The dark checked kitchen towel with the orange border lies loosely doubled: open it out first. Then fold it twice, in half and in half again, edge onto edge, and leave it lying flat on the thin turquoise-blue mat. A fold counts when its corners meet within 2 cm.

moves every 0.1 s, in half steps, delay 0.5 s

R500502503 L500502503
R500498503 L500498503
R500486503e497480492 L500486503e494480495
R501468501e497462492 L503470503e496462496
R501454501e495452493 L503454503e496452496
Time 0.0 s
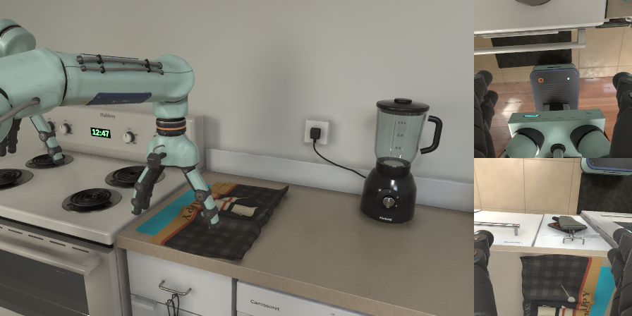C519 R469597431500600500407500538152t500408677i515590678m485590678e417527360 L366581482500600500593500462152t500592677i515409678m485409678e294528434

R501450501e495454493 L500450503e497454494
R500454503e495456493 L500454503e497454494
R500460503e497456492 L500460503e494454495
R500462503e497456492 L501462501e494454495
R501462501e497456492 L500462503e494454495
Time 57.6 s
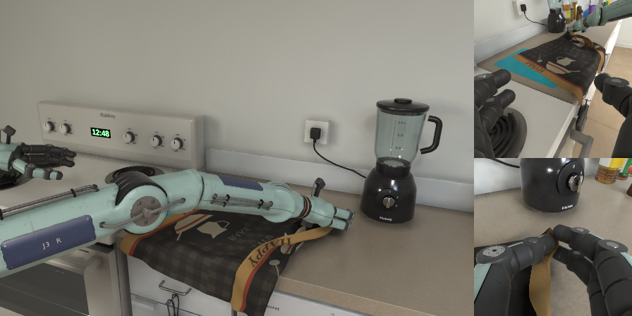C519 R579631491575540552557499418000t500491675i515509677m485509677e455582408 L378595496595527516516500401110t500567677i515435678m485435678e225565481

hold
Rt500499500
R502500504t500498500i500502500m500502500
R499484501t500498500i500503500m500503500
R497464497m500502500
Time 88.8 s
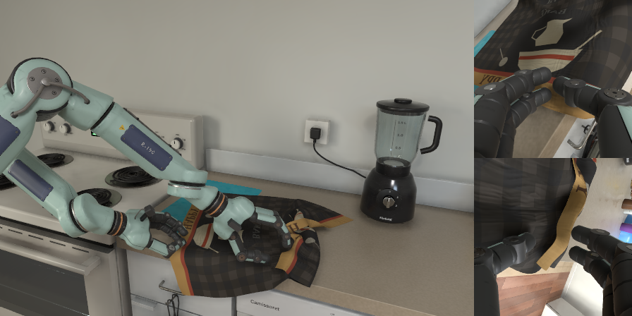C519 R525633453575566508566425507046t500465677i515533678m485533678e410531422 L463640475573550548531539413000t500510674i515490676m485488677e336565464

Lm500498501
Lt500504501
hold
hold
Lt500504502m500501500
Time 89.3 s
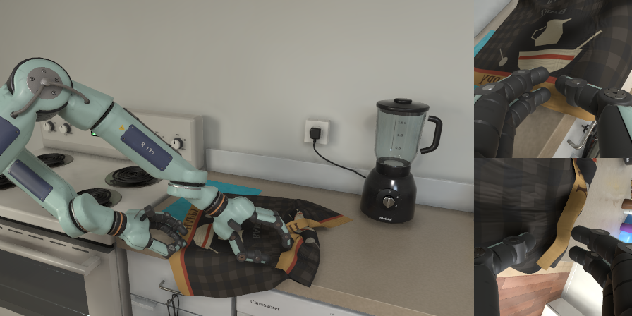C519 R525633453574566508566425507046t500465677i515533678m485533678e411531422 L463640475573550548531539413006t500514676i515485678m485485678e336565464

hold
R503502503t500502500i500498500m500499500 Lt500505502
R513504506i500499500
R526506507t500505499i500496499m500496499
R536508505t500502500i500497500m500498500
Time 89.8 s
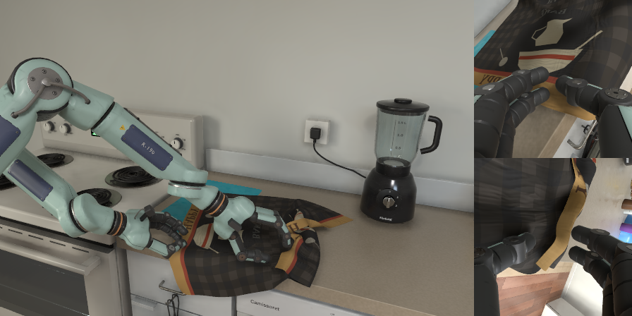C519 R525633453574566508566425507046t500465677i515533678m485533678e411531422 L463640475573550548531539413008t500515676i515485678m485484679e336565464

R540508501t500504500i500495500m500496500
R540506498t500504500i500496500m500496500
R535502497t500504500i500495500m500496500
R525496496t500504500i500495500m500496500 Lt500505502
R515492498t500504500i500496500m500496500
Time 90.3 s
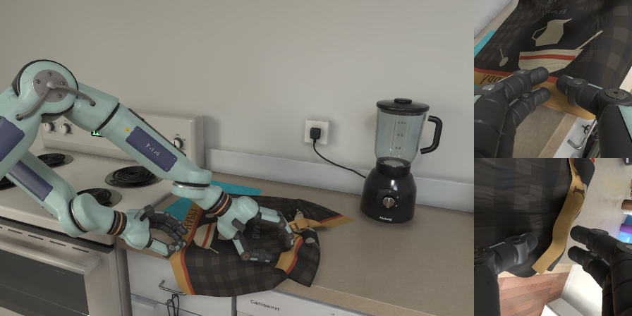C519 R529633454575566508566425507040t500469676i515531678m485531677e414532421 L463640475573549548531539413008t500515676i515485678m485485679e336565464

R510486501t500504500i500495500m500496500
R506482503t500504500i500495500m500496500
R503484503t500504500m500496500
R501490501t500504500i500495500m500496500 Lt500505501
R501494501t500504500i500495500m500496500
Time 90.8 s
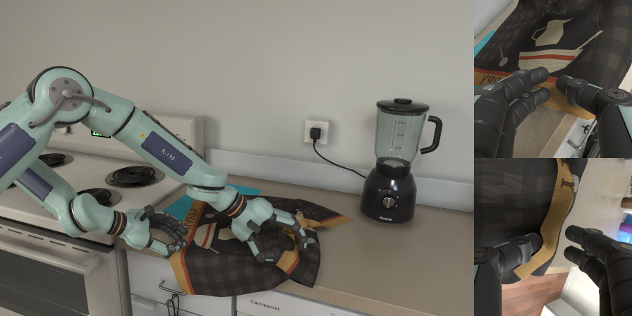C519 R537633452574566508566425507027t500475676i515524678m485525678e422534416 L463640475573549548531539413008t500516677i515485678m485485679e336565464

R500498500t500504500i500495500m500496500
R499502501t500504500i500495500m500496500 Lt500505502
R499504501t500504500i500495500m500496500
R497506503t500504500i500495500m500496500
Rt500504500i500495500m500496500
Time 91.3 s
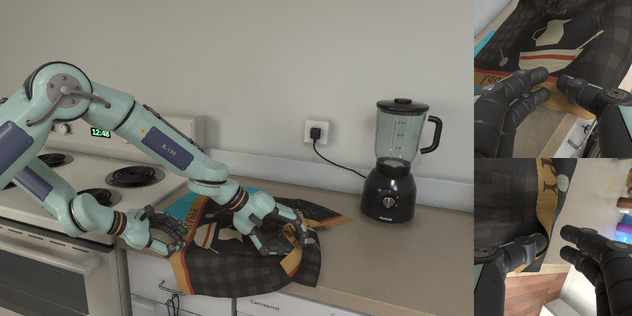C519 R537629452574566508566425507015t500481676i515517678m485520678e423531413 L463640475573549548531539413009t500516676i515485678m485485679e336565464

R499506504t500504500i500495500m500496500
Rt500504500i500495500m500496500
Rt500504500i500495500m500496500
R503502503t500504500i500496500m500496500
Rt500504500m500496500
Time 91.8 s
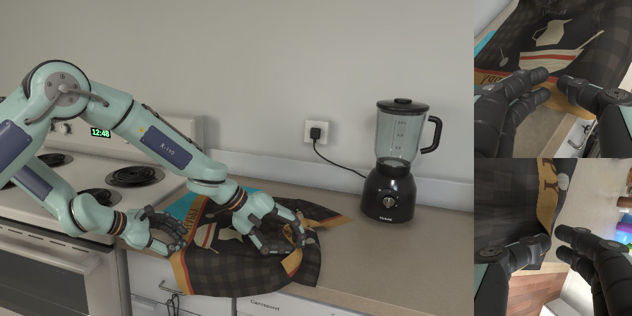C519 R537629452574566508566425507004t500486676i515511678m485514678e422531414 L463640475573549548531539413009t500516676i515485678m485485679e336565464

Rt500505500m500496500
Rm500496500
R507506501i500497499m500495500 L497508503
R520510496t500505498i500494498m500497499 L489508509
R532516491t500510495i500491496m500494497 L482510516
